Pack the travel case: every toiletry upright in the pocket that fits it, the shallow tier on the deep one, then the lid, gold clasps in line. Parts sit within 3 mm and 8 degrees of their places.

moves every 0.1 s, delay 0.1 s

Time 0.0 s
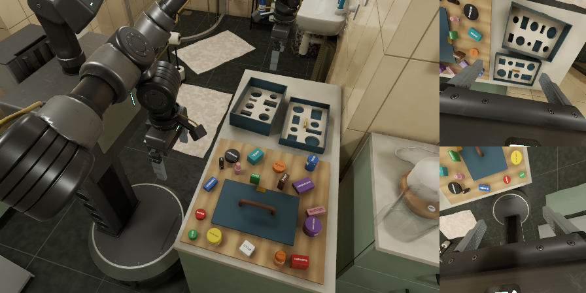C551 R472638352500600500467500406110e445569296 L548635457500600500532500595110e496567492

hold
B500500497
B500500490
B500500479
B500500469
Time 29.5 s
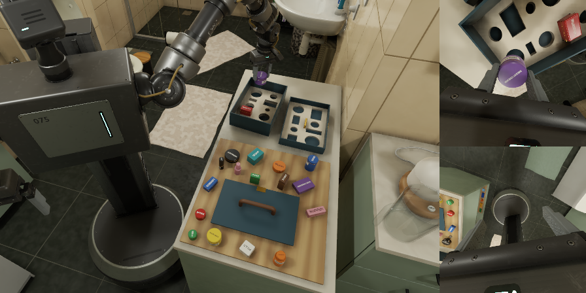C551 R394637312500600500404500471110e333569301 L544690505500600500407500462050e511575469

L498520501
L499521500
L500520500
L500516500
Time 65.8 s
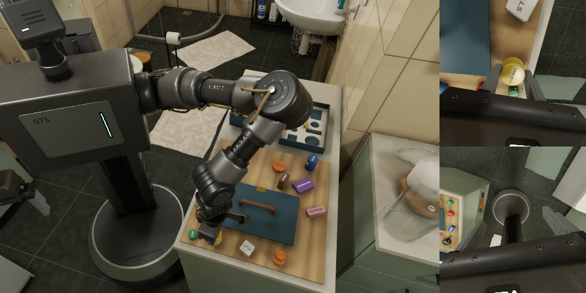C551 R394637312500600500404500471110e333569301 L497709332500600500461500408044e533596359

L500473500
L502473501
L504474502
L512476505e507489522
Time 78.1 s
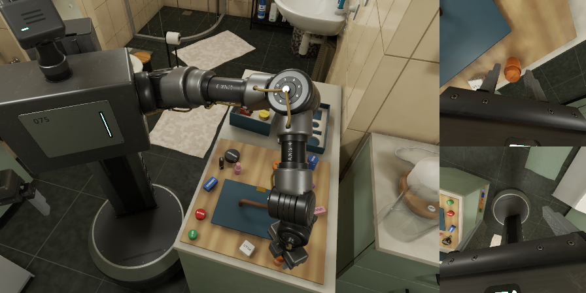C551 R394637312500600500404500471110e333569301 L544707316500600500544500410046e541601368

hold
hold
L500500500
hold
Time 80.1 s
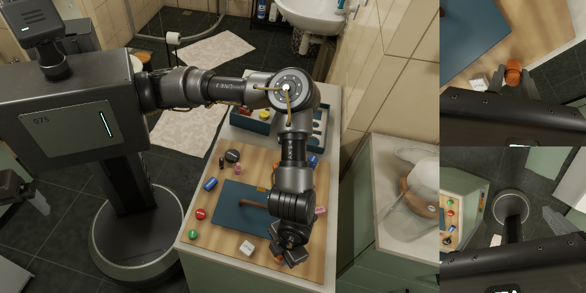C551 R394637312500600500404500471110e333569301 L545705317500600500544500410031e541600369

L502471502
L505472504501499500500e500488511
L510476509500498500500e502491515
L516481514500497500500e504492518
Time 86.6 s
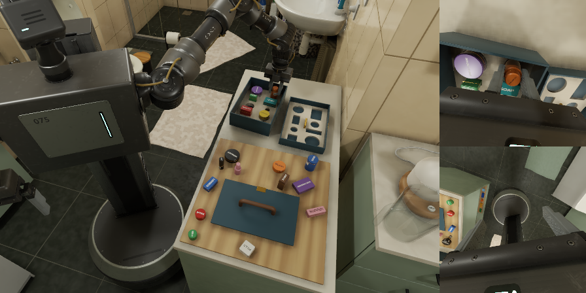C551 R394637312500600500404500471110e333569301 L562706500500600500592500461031e511599486

L499507499
L499505499
hold
hold
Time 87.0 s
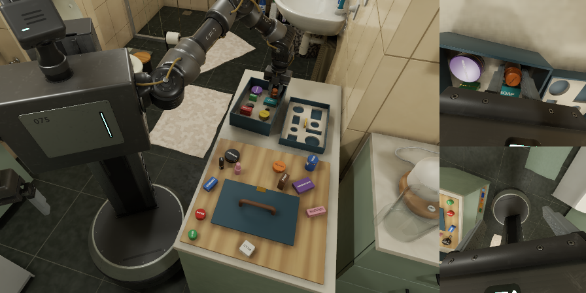C551 R394637312500600500404500471110e333569301 L562709500500600500592500461031e511601486

hold
L500500500500500500515
L500500500500500500506
hold
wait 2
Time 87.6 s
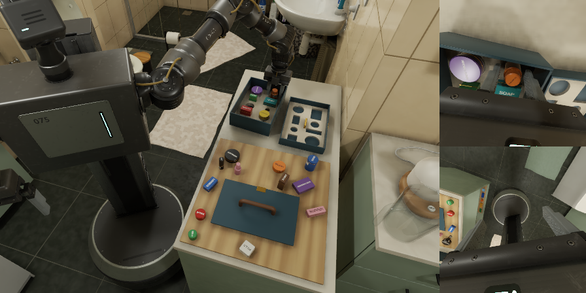C551 R394637312500600500404500471110e333569301 L562709500500600500592500461041e511601486

hold
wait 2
L500497500
L500494500
L499488500
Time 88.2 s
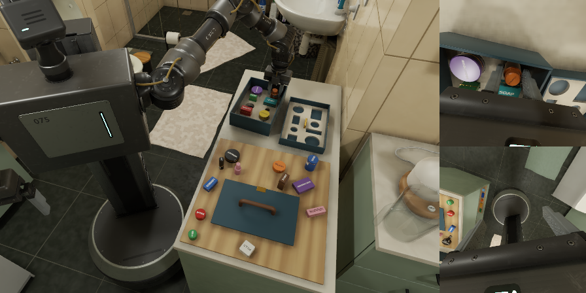C551 R394637312500600500404500471110e333569301 L562709500500600500592500461037e511601486

L498481500
L499475500
L501472500
L501475500
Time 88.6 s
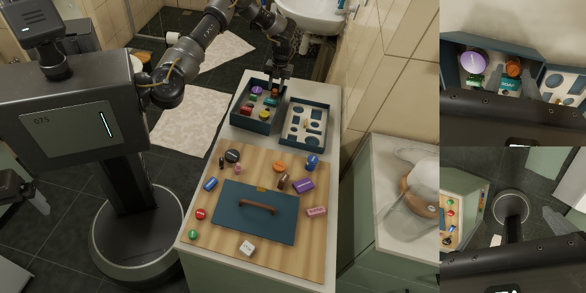C551 R394637312500600500404500471110e333569301 L562700500500600500592500461037e509596485

L501479500
L501486498
L503492496500501500500
L507498490500503500500
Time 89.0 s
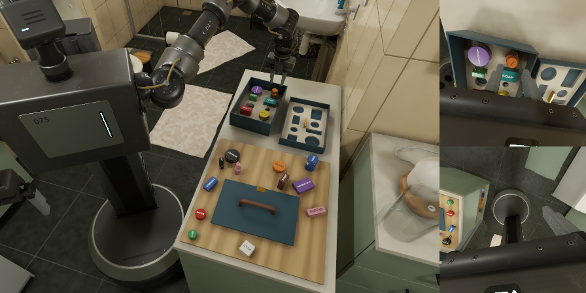C551 R394637312500600500404500471110e333569301 L562693500500600500592500461037e508590483

L511500483500504500515
L516502474500505500500
L520502467500505500500
L523501461500505500500
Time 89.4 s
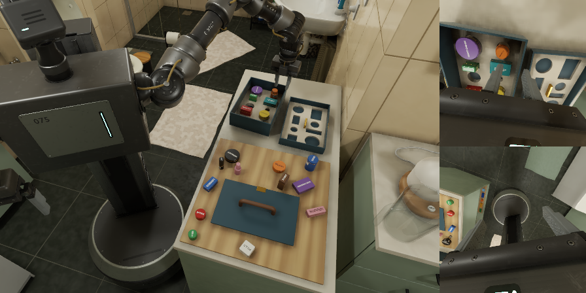C551 R394637312500600500404500471110e333569301 L567692491500600500590500456044e511590480

L524499457500506500500
L522499454500506500500
L520500452500506500500
L515500453500506500500
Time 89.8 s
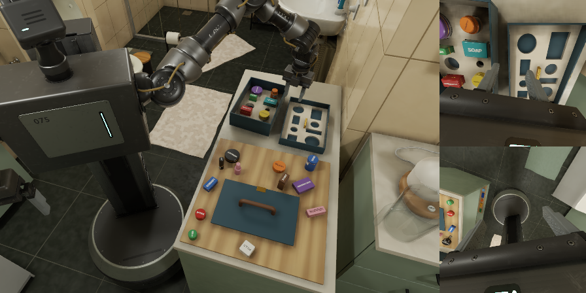C551 R394637312500600500404500471110e333569301 L576692476500600500586500449052e520590473

L512500454500506500500
L511500453499506500500e515504486
L511500452499505500500e516506485
L511499452500506500500
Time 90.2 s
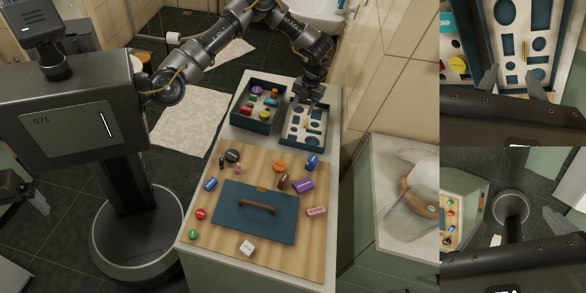C551 R394637312500600500404500471110e333569301 L582692454500600500581500441052e527590466

L510499453500506500500
L507500451500506500500
L504500450500505500500
L501500450500505500500
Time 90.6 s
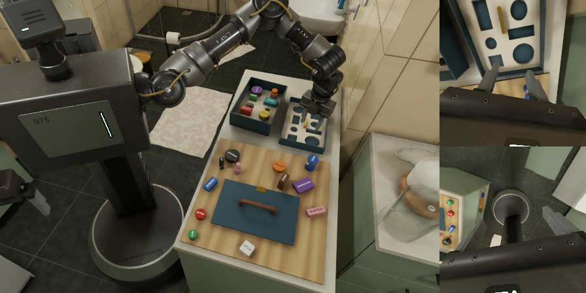C551 R394637312500600500404500471110e333569301 L586692433500600501576501435052e534592457

L499500451499506500500
L497500454499506500500
L495499457500506500500
L495499464500505500500
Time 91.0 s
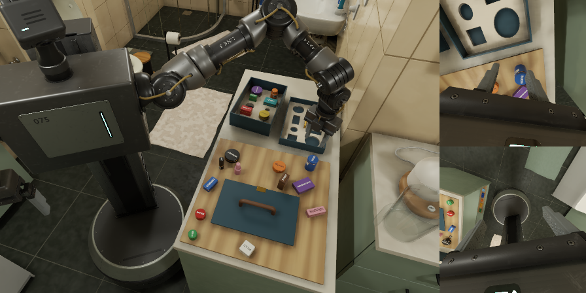C551 R394637312500600500404500471110e333569301 L586692413500600500570500429052e540595449

L496500473500504500500
L498502483500503500500
L499504490
L500510495499501500500
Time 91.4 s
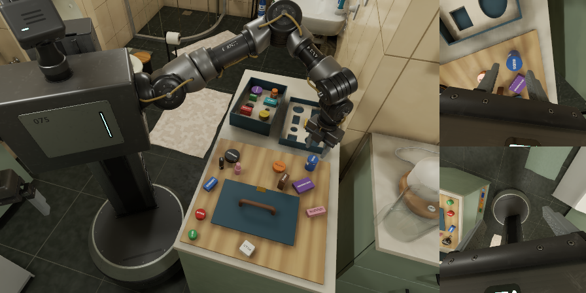C551 R394637312500600500404500471110e333569301 L584693403500600501566501425052e544598443

L501516499
L501521501
L501523501
L500522501
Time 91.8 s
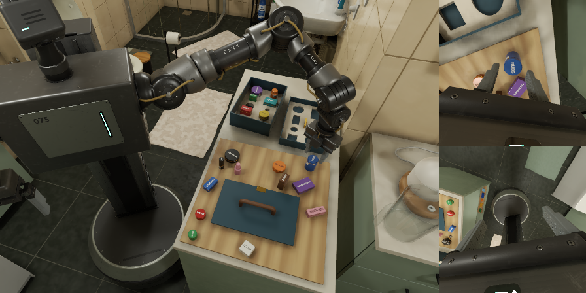C551 R394637312500600500404500471110e333569301 L585700403500600500566500425052e546602443

L500519502
L500513501
L500506501
hold
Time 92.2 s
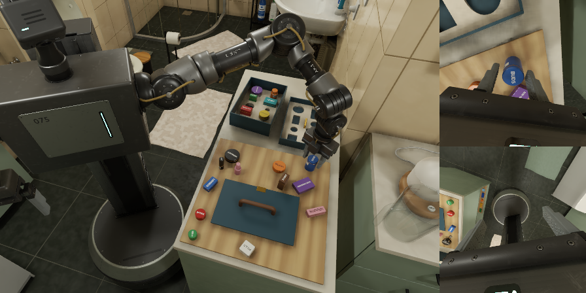C551 R394637312500600500404500471110e333569301 L585707403500600500566500425052e547606442

L500500500
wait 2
L500500500500500500460
L500500500500500500460
L499500500500500500460
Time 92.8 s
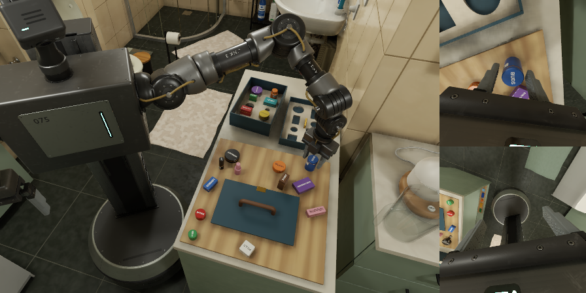C551 R394637312500600500404500471110e333569301 L585707403500600500566500425050e547606442

L499499500500500500463
hold
hold
L500500500
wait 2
L500498500
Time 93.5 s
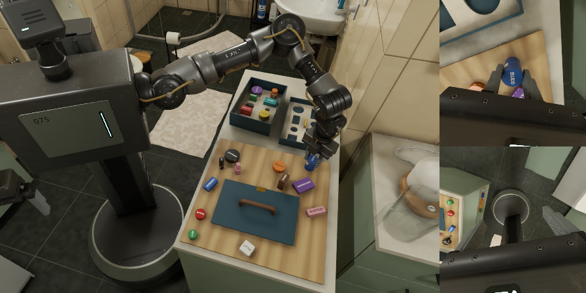C551 R394637312500600500404500471110e333569301 L585707403500600500566500425037e547606442

L500495500
L499488499
L499481499
L500475499
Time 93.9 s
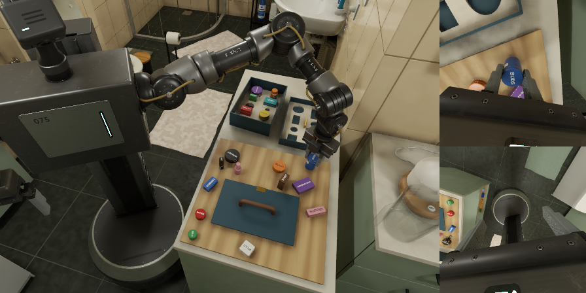C551 R394637312500600500404500471110e333569301 L585704403500600500566500425037e547605442

L500474500
L500473503
L499474507500499500500
L498477515500498500500
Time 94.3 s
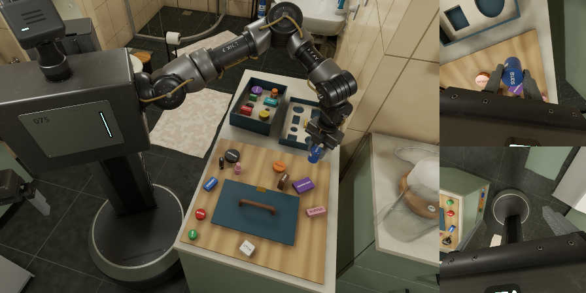C551 R394637312500600500404500471110e333569301 L585693403500600500566500425037e544599443

L496481523500497500500
L494487533500496500500
L491492541500495500500
L487497546500495500500
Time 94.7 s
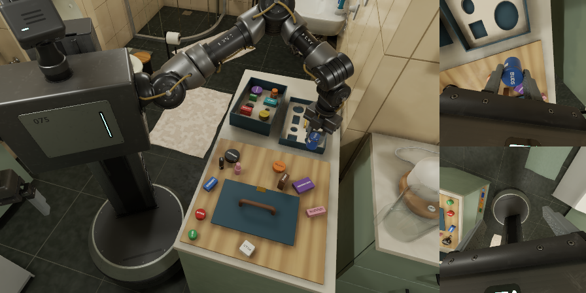C551 R394637312500600500404500471110e333569301 L584687412500600500569500428037e539592449

L483499550500495500500
L481499551500495501500
L479499551500495501500e472493531
L477498550501495500500e471494530
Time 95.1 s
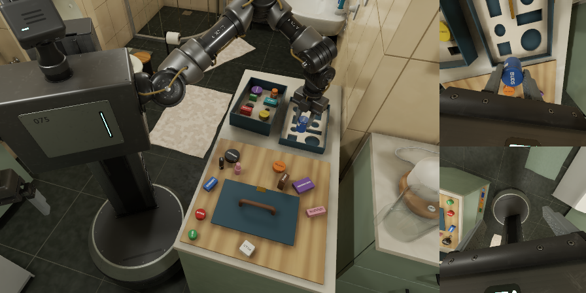C551 R394637312500600500404500471110e333569301 L577686432500600500574500433037e529587462

L476497549501495500500
L473497547501495500500
L470499543500495500500
L467499541500495500500
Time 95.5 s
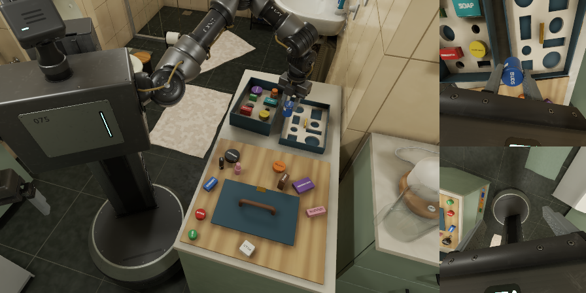C551 R394637312500600500404500471110e333569300 L565685455500600500579500439037e516585473

L467499538500496500500
L474499528500497500500
L483500517500498501500e488483495
L488500511500498501500e505459464
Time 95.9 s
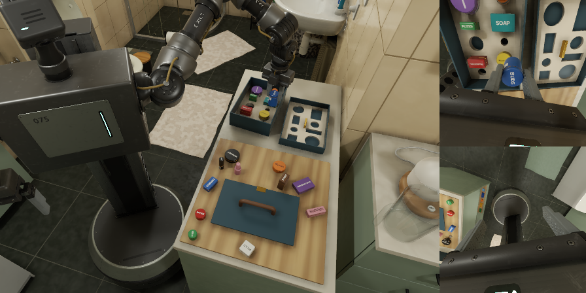C551 R394637312500600500404500471110e333569300 L554685468501600500582499443037e502583482

L488500511e512454452
L487498511500498500500e511467460
L486498513500498499500e506481474
L479500520500497499500e503486481
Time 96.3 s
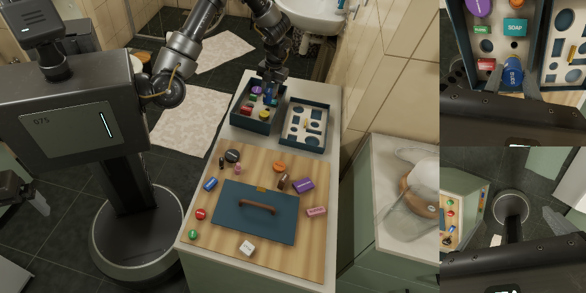C551 R394638312500600500404500471110e333569301 L549685472500600500584500445037e505568467

L471502527500496500500e502489484
L470502525500496500500e501492489
L474502517500496500500e500496494
L482505510e503500498
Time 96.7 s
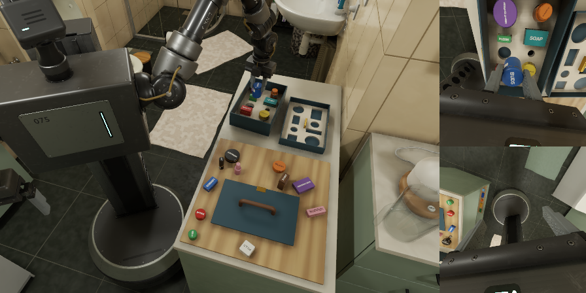C551 R394637312500600500404500471110e333569301 L537686482500600500587500450037e506563461

L489510506e508505500
L495516503e514510500
L497520502e519514499
L499520501500499500500e517515501
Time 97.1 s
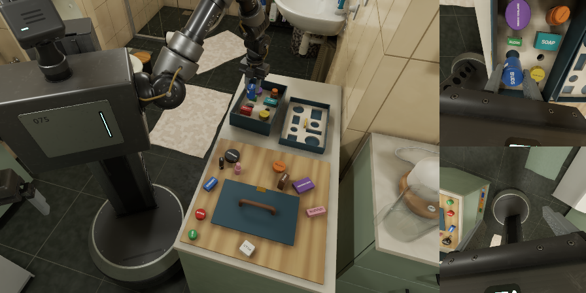C551 R394637312500600500404500471110e333569301 L533691485500600500587500451037e509565460

L499519500
L500518500
L500515501
L501510501
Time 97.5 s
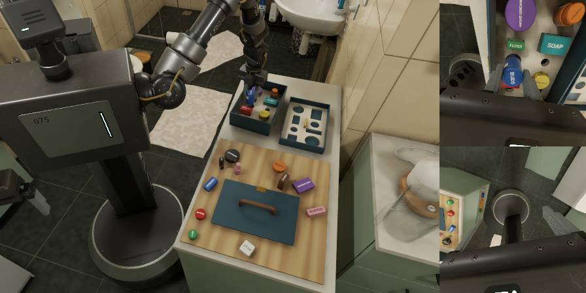C551 R394637312500600500404500471110e333569301 L533699485500600500588500452037e514571462

L501506500
hold
hold
L499500500
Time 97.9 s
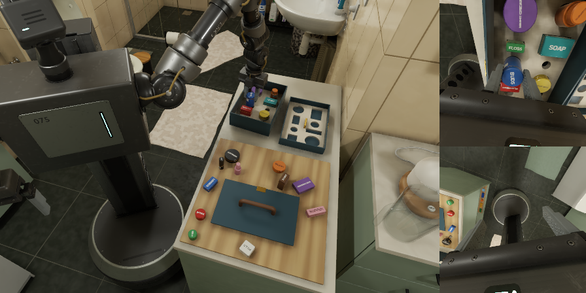C551 R394637312500600500404500471110e333569301 L533701485500600500588500452037e516573463

hold
hold
L500500499
L500500498
L500501498
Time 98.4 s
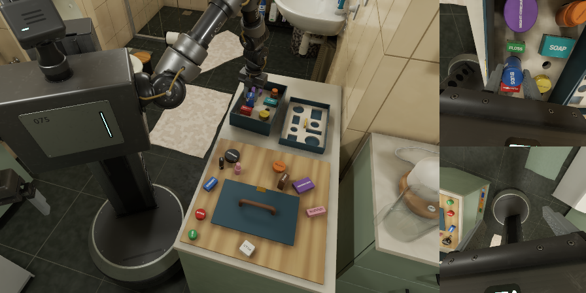C551 R394637312500600500404500471110e333569301 L533702485500600500588500452037e516573463

hold
L500502500
L500502500
L500504500
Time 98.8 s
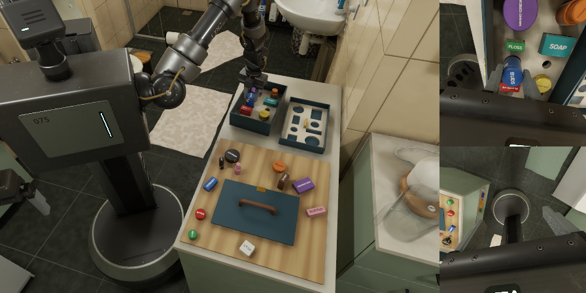C551 R394637312500600500404500471110e333569301 L533702484500600500588500452037e516574464

L500506499
L500509499
L500509499
L500507500
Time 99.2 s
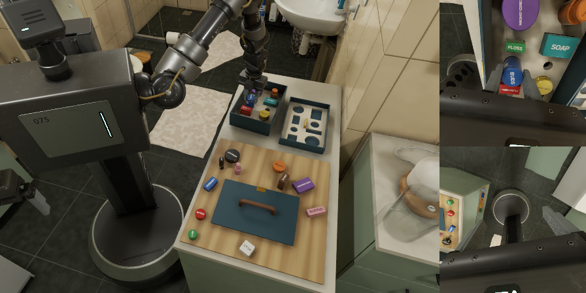C551 R394637312500600500404500471110e333569301 L533705484500600500588500452037e517576464

L499504500
hold
hold
hold
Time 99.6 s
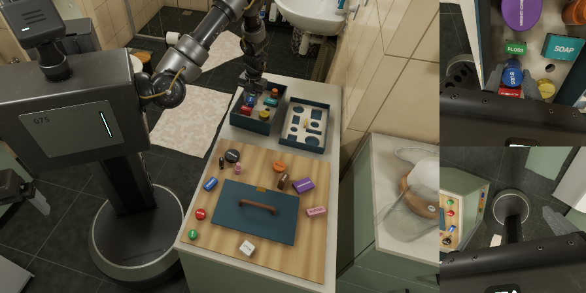C551 R394637312500600500404500471110e333569301 L533707484500600500588500452037e518578465

L500500500501500500515
L500500500501500500506
hold
hold
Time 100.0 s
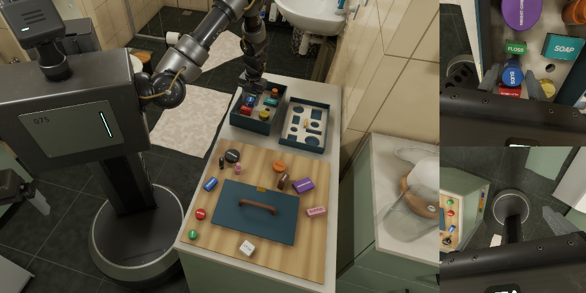C551 R394637312500600500404500471110e333569301 L533707484500600501588500452048e518578465

hold
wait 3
L500497500
L500492500
L499483500
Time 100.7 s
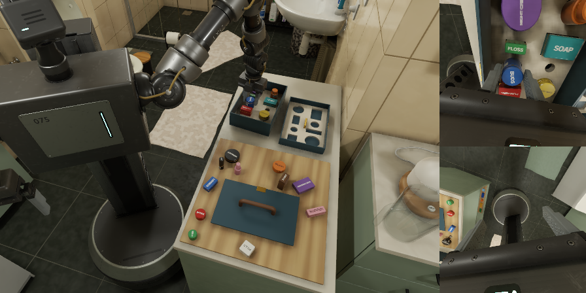C551 R394637312500600500404500471110e333569301 L533706484500600501588500452043e518577465

L499476499
L500472499
L500474499
L502481499
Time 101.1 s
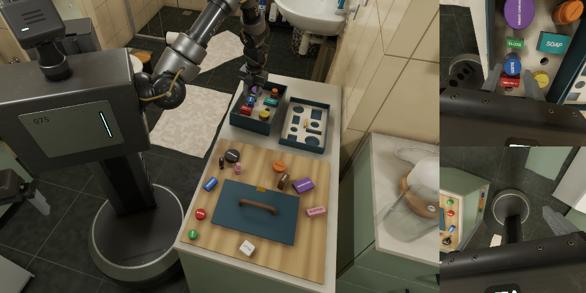C551 R394637312500600500404500471110e333569301 L533698484500600501588500452043e515570461

L504490497
L510496490499501500500
L515499483499501500492
L520500475500501500500
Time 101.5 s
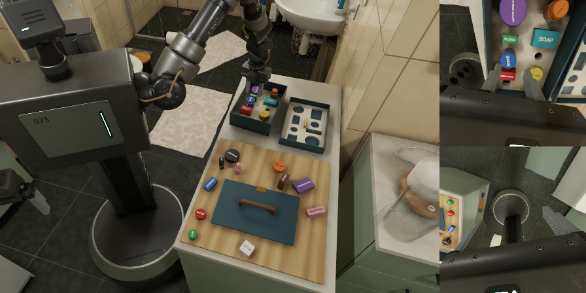C551 R394637312500600500404500471110e333569301 L536692481500600500587500451043e513566458

L524500468500502500500
L528500460
L529501455500501500500
L528501452500501500500
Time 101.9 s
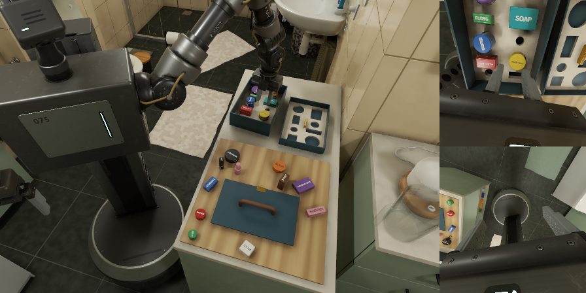C551 R394637312500600500404500471110e333569301 L547692467500600500586500450035e518566451

L524501451500502500500
L520499450
L516497450500502499500
L513498449
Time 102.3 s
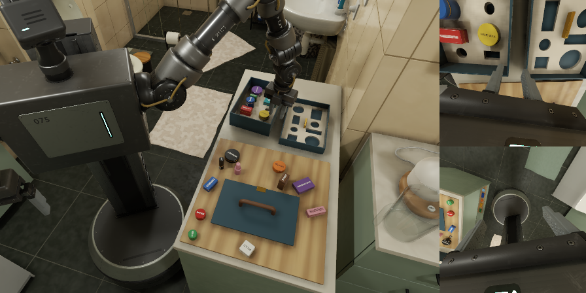C551 R394637312500600500404500471110e333569301 L556692446500600501585500448035e524566441

L510500448499502500500e510500475
L508500447e509501474
L506500449
L504500449500501500500
